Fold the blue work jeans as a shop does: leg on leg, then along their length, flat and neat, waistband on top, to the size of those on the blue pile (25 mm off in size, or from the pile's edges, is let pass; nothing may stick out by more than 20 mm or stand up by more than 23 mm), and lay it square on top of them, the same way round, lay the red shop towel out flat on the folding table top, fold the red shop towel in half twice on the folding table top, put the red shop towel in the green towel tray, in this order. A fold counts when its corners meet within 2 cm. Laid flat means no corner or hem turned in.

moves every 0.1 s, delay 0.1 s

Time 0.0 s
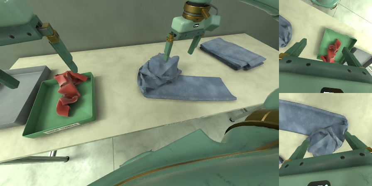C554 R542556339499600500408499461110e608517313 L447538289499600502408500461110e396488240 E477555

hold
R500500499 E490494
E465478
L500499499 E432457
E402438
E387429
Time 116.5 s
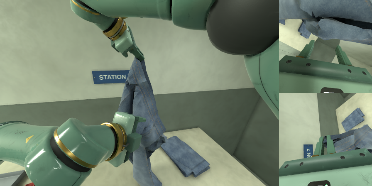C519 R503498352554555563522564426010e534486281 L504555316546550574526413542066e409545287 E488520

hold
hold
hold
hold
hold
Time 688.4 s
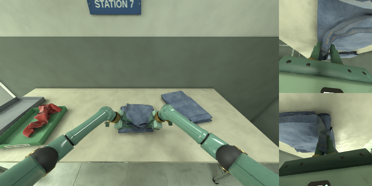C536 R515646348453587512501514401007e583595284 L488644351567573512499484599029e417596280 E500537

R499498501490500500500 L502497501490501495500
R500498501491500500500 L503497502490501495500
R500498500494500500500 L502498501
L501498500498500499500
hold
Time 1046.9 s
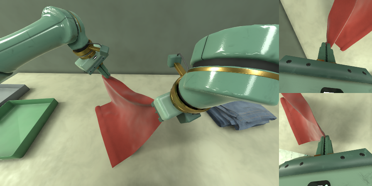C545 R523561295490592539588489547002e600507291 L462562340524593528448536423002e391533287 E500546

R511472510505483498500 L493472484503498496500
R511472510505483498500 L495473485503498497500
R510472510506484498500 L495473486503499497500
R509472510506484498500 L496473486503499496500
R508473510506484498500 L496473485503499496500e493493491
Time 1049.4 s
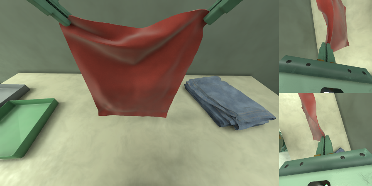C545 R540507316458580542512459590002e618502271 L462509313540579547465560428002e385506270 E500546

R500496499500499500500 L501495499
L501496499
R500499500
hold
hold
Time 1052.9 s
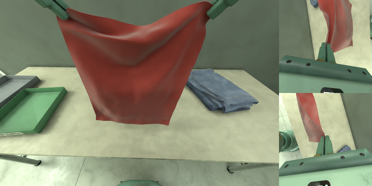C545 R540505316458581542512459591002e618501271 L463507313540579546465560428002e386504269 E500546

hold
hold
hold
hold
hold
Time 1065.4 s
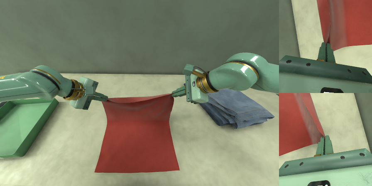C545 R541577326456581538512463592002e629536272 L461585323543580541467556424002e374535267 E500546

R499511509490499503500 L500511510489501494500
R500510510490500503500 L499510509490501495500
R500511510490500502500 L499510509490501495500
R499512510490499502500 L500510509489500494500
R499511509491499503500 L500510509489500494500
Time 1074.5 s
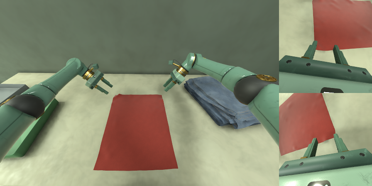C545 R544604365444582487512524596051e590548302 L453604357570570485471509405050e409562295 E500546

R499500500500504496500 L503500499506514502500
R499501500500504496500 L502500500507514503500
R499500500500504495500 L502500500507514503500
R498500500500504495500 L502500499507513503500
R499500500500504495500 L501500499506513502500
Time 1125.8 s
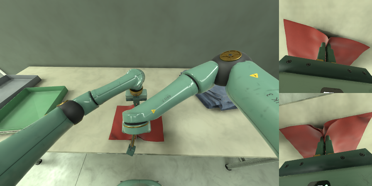C545 R499615301498597526400499495004e563531307 L500615335501600495600499502004e438571299 E500546

R507477500 L506479500
R508478499 L507478500
R508479499 L508478500
R508480499 L509479500
R509481500 L509480499
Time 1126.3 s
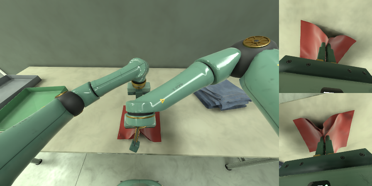C545 R503603301498597526400499496004e568523306 L504604335501600495600500502004e441563302 E500546

R510480499 L510480499
R513480499 L511480499
R516481499 L513480499
R516482500 L515482499
R515483501 L516483500
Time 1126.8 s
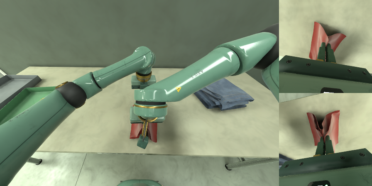C545 R509592301498597526400499495004e578516303 L510593335501600495600500502004e447555305 E500546

R515485500 L517484500
R516486500 L517486500e518492500
R518487500 L518487500
R519489500 L518489500
R512494499 L512493500
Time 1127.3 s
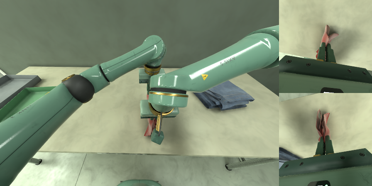C545 R518584301498597526400499496004e589511298 L519585335501600494600500503004e457548304 E500546

R504498499
L499499500
hold
hold
hold
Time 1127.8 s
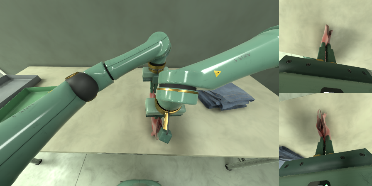C545 R520584301498597526400499496004e590511297 L521584335501600495600499503004e458548304 E500546

hold
hold
hold
hold
hold
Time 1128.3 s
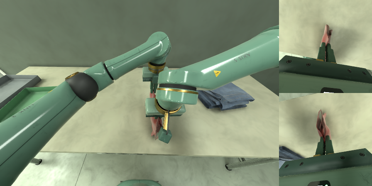C545 R520584301498597526400499496004e590511298 L521584335501600495600499503004e458548304 E500546

hold
hold
hold
hold
hold
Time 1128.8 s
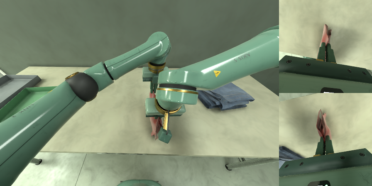C545 R520584301498597526400499496004e590511298 L521584335501600495600499503004e458548304 E500546

hold
hold
hold
hold
hold
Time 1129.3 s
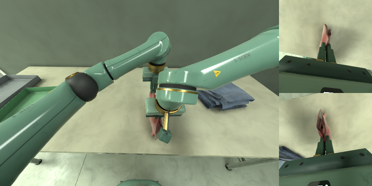C545 R520584301498597526400499496004e590511298 L521584335501600495600499503004e458548304 E500546

hold
hold
hold
hold
hold
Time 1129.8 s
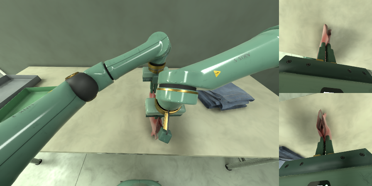C545 R520584301498597526400499496004e590511298 L521584335501600495600499503004e458548304 E500546

R501496499 L501497499
R502493499 L502494499
R502491499 L502492499
R502491499 L501491499
R502491500 L502491499
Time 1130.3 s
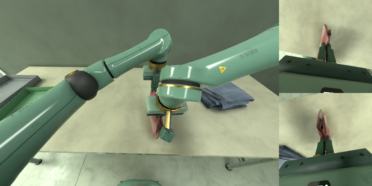C545 R521580301498597526400499495004e591509296 L522581335501600495600499502004e458546304 E500546

R502492500 L502492500
L502495500
hold
hold
R500499499
hold
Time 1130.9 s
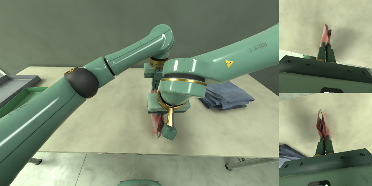C545 R522578301498597526400499496004e592508295 L523579335501600495600499503004e459544304 E500546

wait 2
R494502500495500496500 L493508499495499496500
R486505500490500492500 L487517499491499493500
R477508503489499490500 L480519501490499491500
R472509505492499490500 L477517502492499491500
R470510503495499491500 L474515501494499491500
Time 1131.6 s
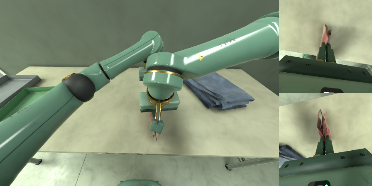C545 R515581302509599514401510494004e577508300 L517586335511598483599490505004e450553304 E500546

R469512501497498492500 L472514501496499491500
R469514501499498493500 L471514502498499493500
R470516501500499494500 L473516502499499494500
R471518501501500496500 L473517501500499495500
R472519501502499498500 L473517500501499496500e475523489
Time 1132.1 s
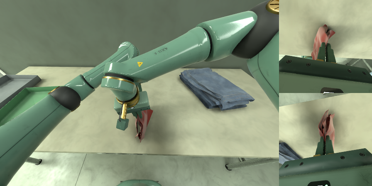C545 R498589303523597510403524492004e552512302 L502594337525595479597476507004e433565301 E500546

R473520501503499500500 L472518500502500498500
R476520501503500501500 L474517501
R485513501 L484511501501500501500
hold
hold
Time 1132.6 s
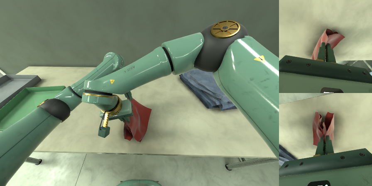C545 R487598304524596513403525492004e541518301 L490601337527594482596474507004e426571297 E500546

hold
hold
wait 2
L500499499
hold
R499494499500500499500 L498495500
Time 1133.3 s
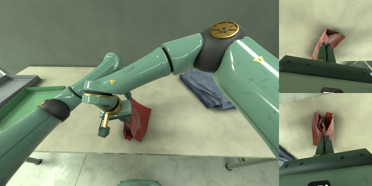C545 R487598304523596513403524492004e541518301 L490601337527595482596474507004e425571297 E500546

R499486499499500499500 L496490500499500500500
R498482498 L494486499
R497483498498500500500e502495499 L492487499498500499500
R495486499 L490489499
R494489500 L489491500
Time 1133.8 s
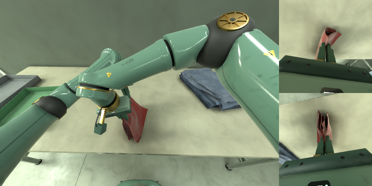C545 R486591303524597511403525492004e541515301 L487596337528594480596473507004e422567298 E500546

R490491500 L487492500
R485493499 L485493500
R487495500 L488495500
L495498500
R499499500
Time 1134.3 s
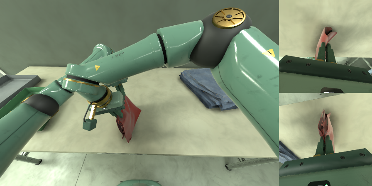C545 R480587303524596511404525492004e537514298 L481593337528594479596473507004e418565298 E500546

hold
hold
hold
hold
hold
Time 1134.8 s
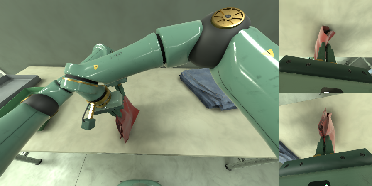C545 R480587303524596511404525492004e536514298 L481593337528594479596473507004e418565298 E500546

hold
hold
hold
hold
hold
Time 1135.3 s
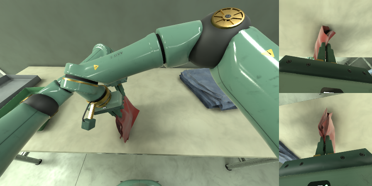C545 R480587303524596511404525492004e536514298 L481593337528594479596473507004e418565298 E500546

hold
hold
hold
hold
hold
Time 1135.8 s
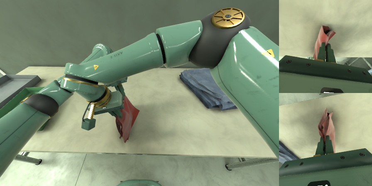C545 R480587303524596511404525492004e536514298 L481593337528594479596473507004e418565298 E500546

hold
hold
hold
hold
hold
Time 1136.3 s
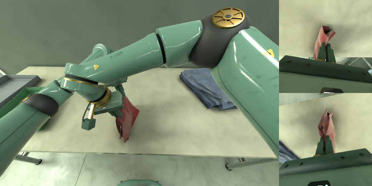C545 R480587303524596511404525492004e536514298 L481593337528594479596473507004e418565298 E500546

hold
hold
hold
hold
R501499499
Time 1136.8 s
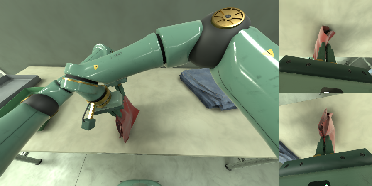C545 R480587303524596511404525492004e536514298 L481593337528594479596473507004e418565298 E500546

R502499499 L502499499 B500502500
R504499499 L504499499 B500504500
R506500499 L506499499 B500505500
R508500499 L508500499 B501507500
R510499499499500500500 L510499499 B501509500
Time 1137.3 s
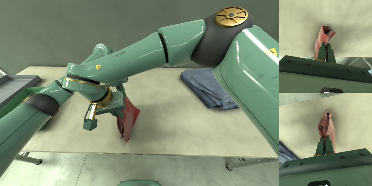C545 R482587303524596511404525491004e538513299 L483593337528594479596473507004e419565298 E500546

R510499499 L511499499 B501511500
R512499498 L512499498 B501512500
R513500498 L513500498 B501513500
R515500498 L515500499 B501514500
R516499498 L516499499 B501515500
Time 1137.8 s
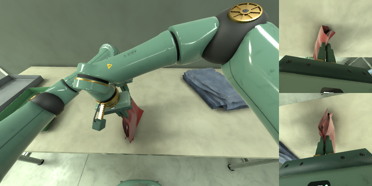C545 R488587303524597510403524491004e544512301 L489593337528594479596473507004e423564300 E500546

R517499498 L516499498 B502516501
R517500498 L517500497e515502502 B502517501
R516500499 L517500498 B501517500
R517499498 L517499498 B501517500
R517499497 L516499498 B502516500
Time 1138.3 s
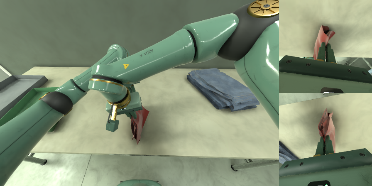C545 R497587302524597510403524491004e553511302 L498593336528594479596473507004e430565301 E500546

R516500498 L516500498 B502515500
R515500499 L516500499 B501515500
R515499498 L515499498 B501514500
R513499497 L513499498 B501513500
R512499498 L512499499 B501512500
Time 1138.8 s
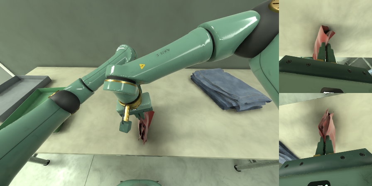C545 R506587302524597510403525491004e560510302 L507593335528594479596473507004e437564302 E500546

R510499499 L510499499 B501510500
R508499499 L508499498 B501508500
R507500499 L507499498 B501507500
R505500499 L506499499 B500505500
R503499499 B500503500
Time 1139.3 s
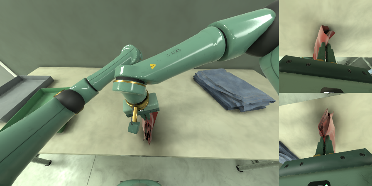C545 R510587301524597510403525491004e565509302 L511593335528594479596473507004e441564302 E500546

R502499499
hold
L500500500
hold
hold
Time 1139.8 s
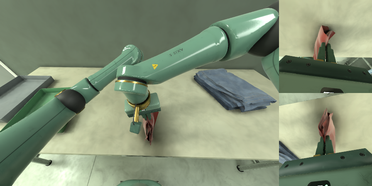C545 R511587301524597510403525491004e565509302 L512593335528594479596473507004e441564302 E500546

hold
hold
hold
hold
hold
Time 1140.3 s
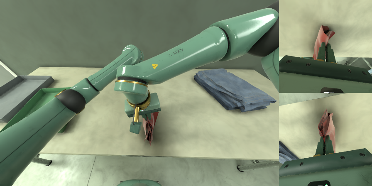C545 R511587301524597510403525491004e565509302 L512593335528594479596473507004e441564302 E500546

hold
R488502499501500499500 L489502499
R476505499 L478504499501500499500
R471508499502500499500 L472506499
R473511499502500499500 L473507499501500499500
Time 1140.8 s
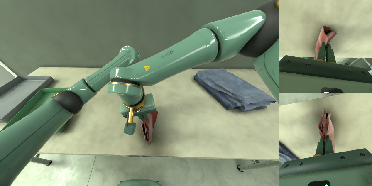C545 R504589301525596511404526492004e556511302 L506594335528594480596473507004e434566301 E500546

R475514499502500499500 L476510499502500499500
R476515499503500500500 L478513499502500499500
R476516499503500500500 L478515500502500499500
R478517499502499500500 L480514500502500499500
R487511499502499500500 L487509499
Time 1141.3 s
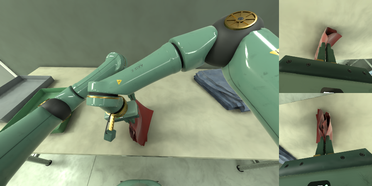C545 R491597301527595515404528493004e541517301 L493601335530594483595471506004e424573296 E500546

R496504499501500500500
hold
hold
L500500500
R498500500 L499501500
